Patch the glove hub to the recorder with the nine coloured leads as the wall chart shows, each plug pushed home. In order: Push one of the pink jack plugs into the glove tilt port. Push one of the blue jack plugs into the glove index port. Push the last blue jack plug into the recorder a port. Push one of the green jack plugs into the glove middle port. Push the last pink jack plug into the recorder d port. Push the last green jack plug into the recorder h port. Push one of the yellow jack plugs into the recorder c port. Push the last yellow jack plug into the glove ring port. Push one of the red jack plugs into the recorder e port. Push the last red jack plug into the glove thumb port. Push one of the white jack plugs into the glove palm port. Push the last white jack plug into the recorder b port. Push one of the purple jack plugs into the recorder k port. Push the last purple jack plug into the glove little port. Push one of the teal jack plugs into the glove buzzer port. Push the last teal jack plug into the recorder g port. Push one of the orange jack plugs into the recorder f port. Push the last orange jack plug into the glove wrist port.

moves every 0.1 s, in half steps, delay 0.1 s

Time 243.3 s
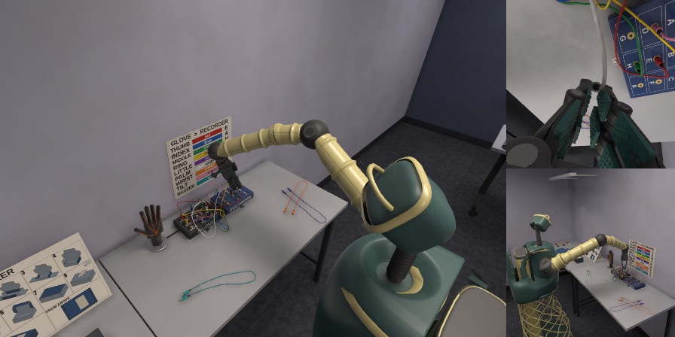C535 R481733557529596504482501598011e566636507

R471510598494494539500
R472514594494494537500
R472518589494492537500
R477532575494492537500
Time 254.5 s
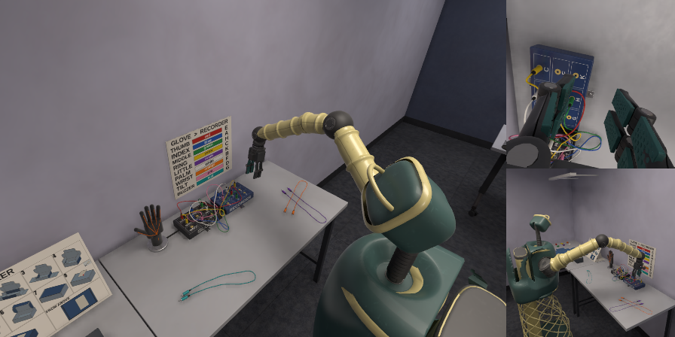C535 R508737584483598488560500420050e589626513

R524494505492534512500e548492511
R525496507494534511500e546490507
R526498505494534511500
R526496505495532513500
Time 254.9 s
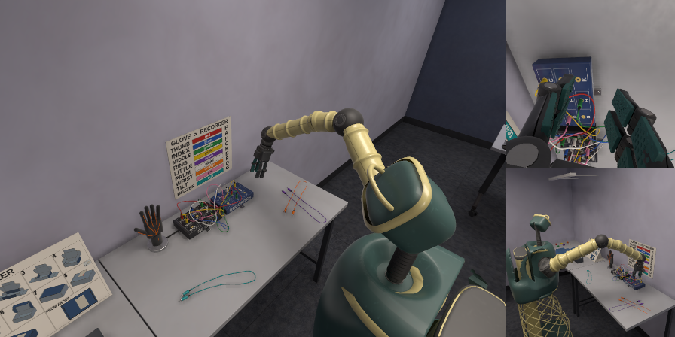C535 R513736586472595488539500408050e599624515

R528496504495532515500
R528498506497532514500
R528496506497532514500
R529496503498530516500
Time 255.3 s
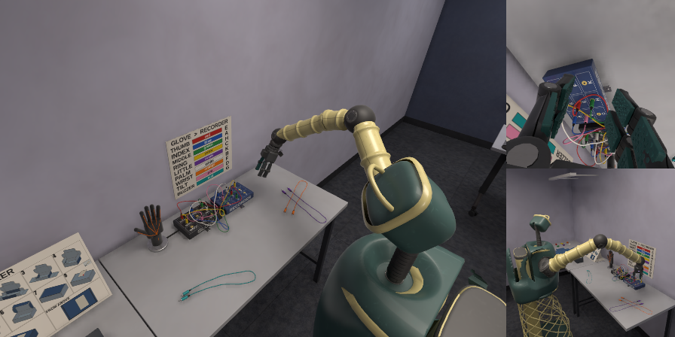C535 R519736587459591494515500401050e610620515

R529496501501530517500
R529496503500530515500
R529498503500530515500
R529498501502528516500
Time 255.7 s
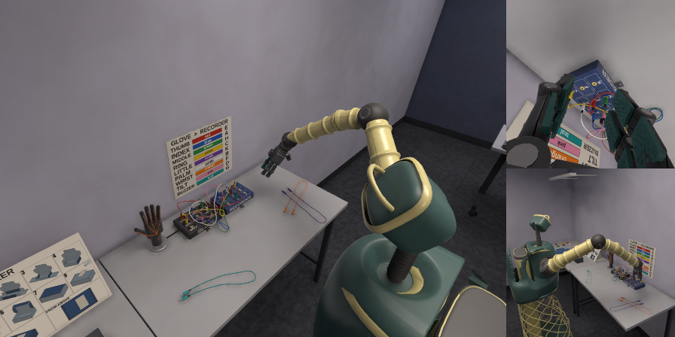C535 R525735588448585504492500400050e623618514

R523498499503522512500
R511498500500510506500
hold
R500498500
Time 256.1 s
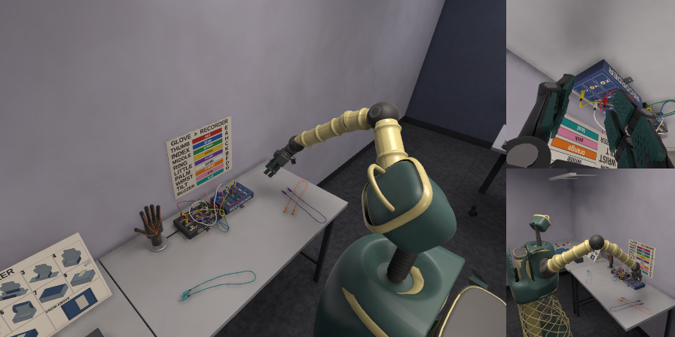C535 R528735588443582510482500402050e629617514

hold
R508498499502506504500
R515498500505518511500
R525498498504526516500
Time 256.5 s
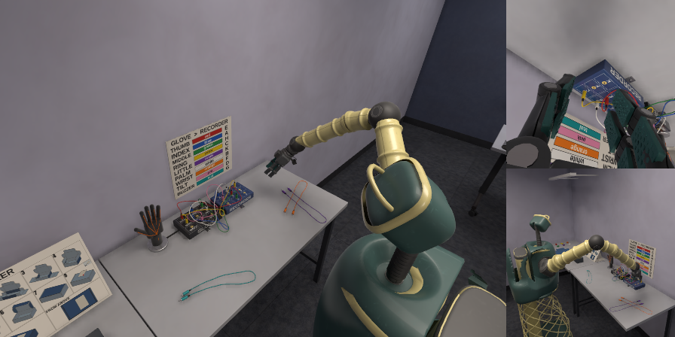C535 R530735589441579515476501403050e633617514

R532498498505528517500
R532498498507528517500
R530500499509526516500
R530498499509526516500
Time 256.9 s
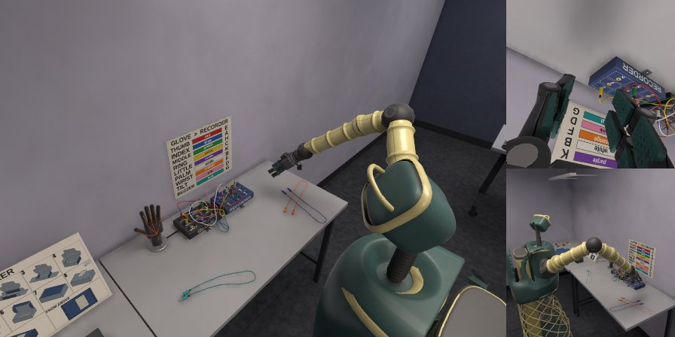C535 R538735589436569534454501411050e647618513

R531498496509526518500
R529498497511524517500
R529500497513524516500e566540503
R526504496513524516500e561546505
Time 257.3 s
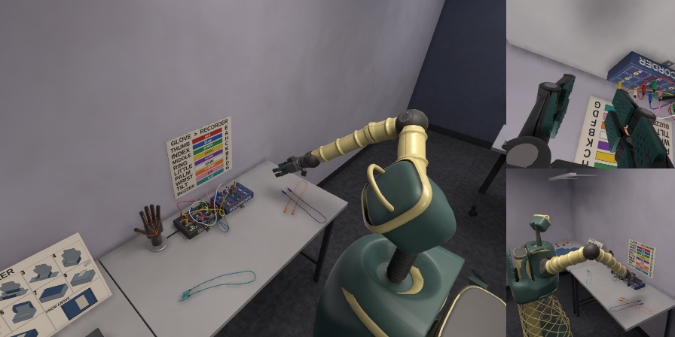C535 R544735588436559550439501421050e662626514

R526510494513524516500e562562509
R530526494514524514500e562582514
R528546495517524515500e553598519
R526560494517522515500e529594523
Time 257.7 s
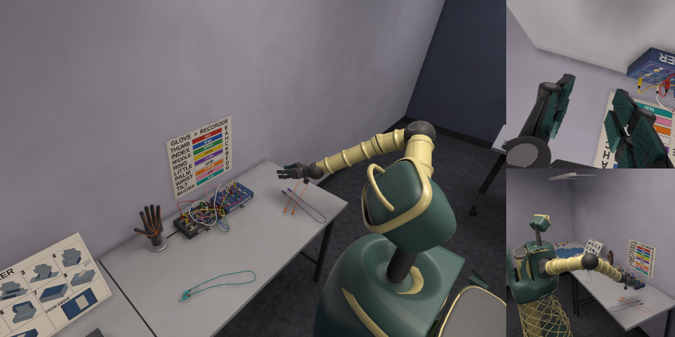C535 R550740587441545567425500433050e674642517

R521568493516520513500e504582524
R517568493515518511500e489576526
R512572493515514509500e478568526
R508574494509510507500
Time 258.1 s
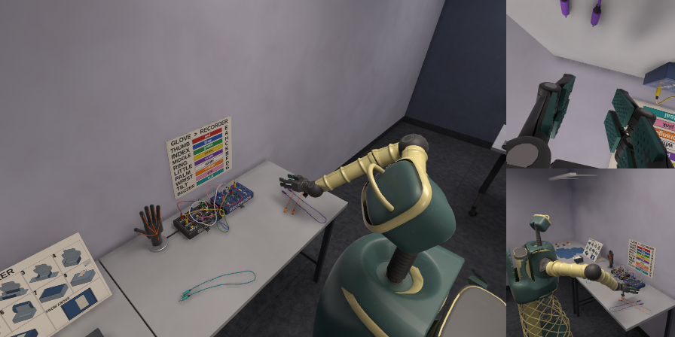C535 R554755587448532579417500445050e673658522

R501570497
R497556499
R498538496
R498520496
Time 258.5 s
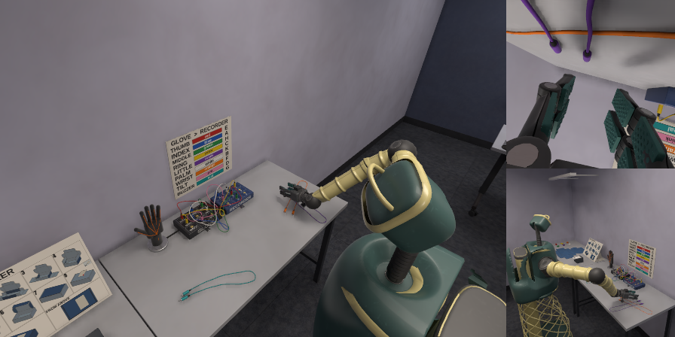C535 R555768587449530580416500446050e667665525

R499508498
hold
R499498498
hold
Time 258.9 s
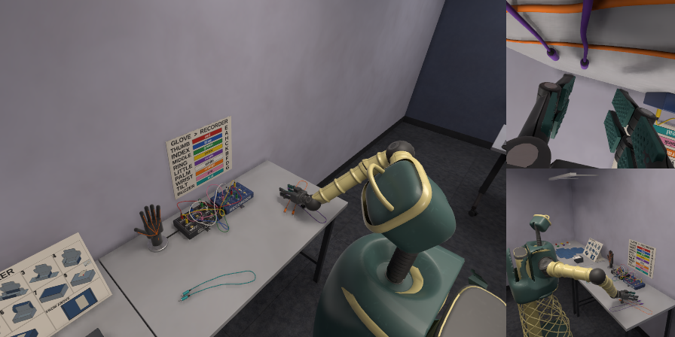C535 R555769586449530580416500446050e666666526

hold
R501508513502498499492
R504518524502496499500
R506522530500496500500
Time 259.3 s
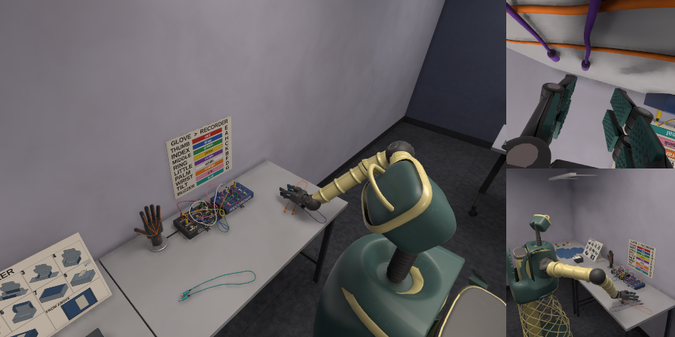C535 R555772590447530580417501445042e666667526

R505520528500496500500
R501518523
R494516518
R495514509
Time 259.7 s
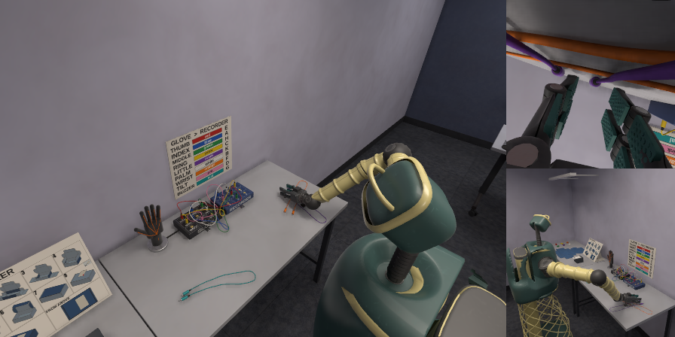C535 R555776595446530579418501443042e663670527

R499510503
hold
hold
R504502498
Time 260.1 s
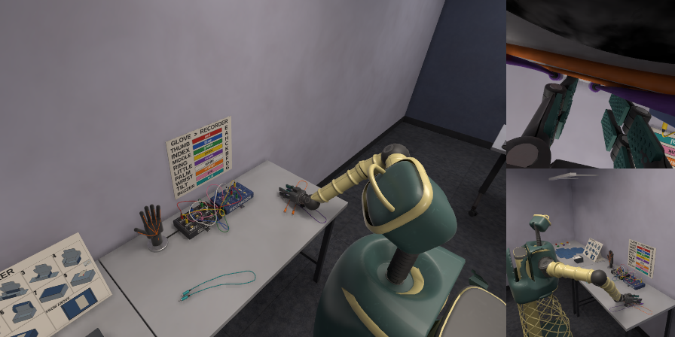C535 R555776595446529579418500443042e663671527

R505498496499502498500
hold
R501502497499502498500
hold
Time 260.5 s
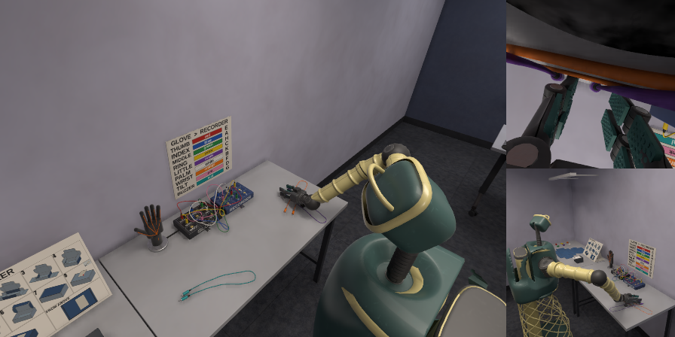C535 R555776595447530579417500444042e663670527

hold
R499502498500500500460
R499502498500500500460
R500502500499500498460
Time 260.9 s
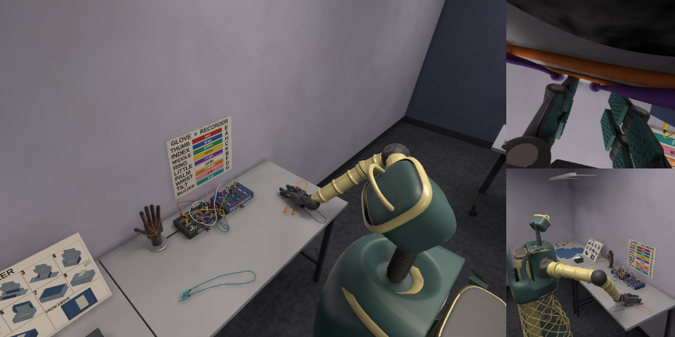C535 R555776595447530579417500445022e663670527

hold
hold
hold
R500500500
R500490500
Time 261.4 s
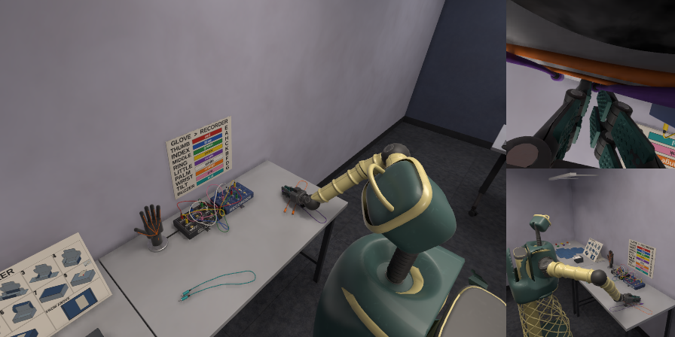C535 R555776595447530579417500445011e663670527

R498474501e505478496
R494444500494498496500
R489424500488494492500
R481420501484492487500e518428480
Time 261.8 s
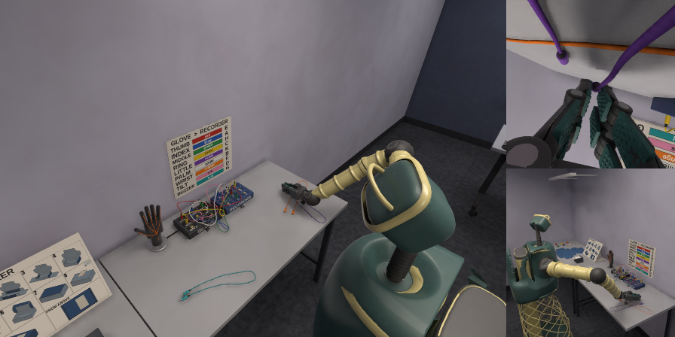C535 R554766595446535577418500443011e667662525

R475426502479490485500e491414482
R465430499478490483500e458390483
R461430499478492483500
R458430498480492482500
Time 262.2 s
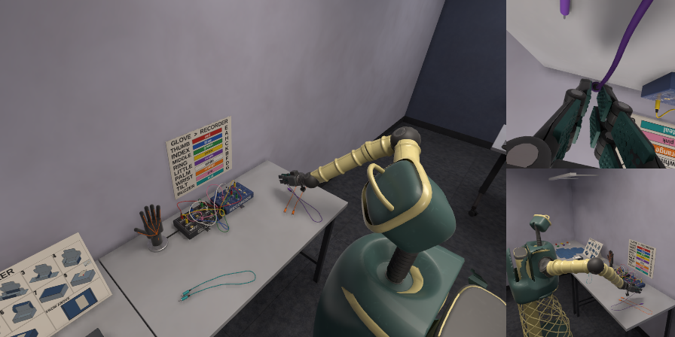C535 R547749595446555564423500436011e660640521

R455434497480492482500
R457442496482492482500
R457446496482492483500
R451452496482492483500
